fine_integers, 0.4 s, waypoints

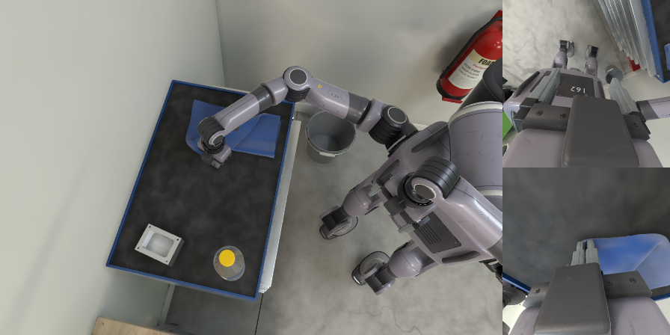R 510 -487 15, 2 1 -100, 37 -93 0, 6. L 273 -54 293, 0 0 -100, 0 -100 0, 94. Camera 655 -55 1070, -20 -31 -93, -84 54 0
51010,-48703,1496,-30760,-5943,-419,634,27316,-5434,29326,31405,-2,10,9400

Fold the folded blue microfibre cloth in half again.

50960,-48794,997,-30708,-5913,-340,118,27381,-5483,29308,31410,-5,-6,9400
